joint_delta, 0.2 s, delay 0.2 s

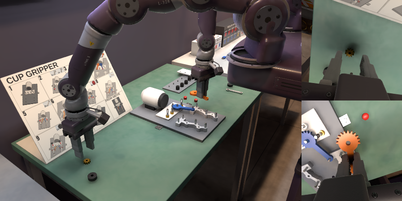R joints -32 36 43 102 1 -1 46, 305 -33 79, 0 0 -100, -25 -97 0, 11. L joints 35 67 20 61 0 32 -29, 451 466 49, 0 0 -100, 10 -99 0, 39. Torso joints 927. Base. Camera -127 858 571, 54 -69 -47, -79 -61 -2

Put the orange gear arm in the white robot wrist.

R395557394410498637617489 L500499500501500500500500 B500500500
